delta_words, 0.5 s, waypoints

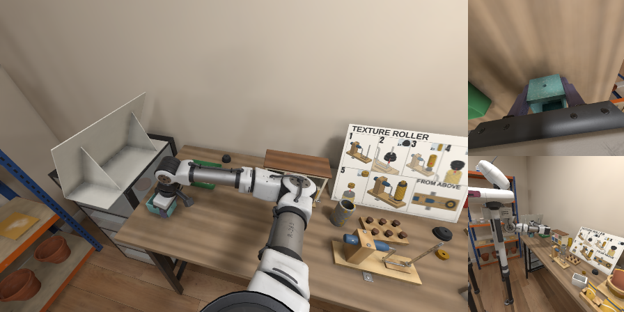R -244 596 398, -24 97 8, -30 0 -95, 56. Base. Camera 614, 0 65 76, 100 0 0

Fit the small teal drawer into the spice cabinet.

R up 19 close 10 B500500500
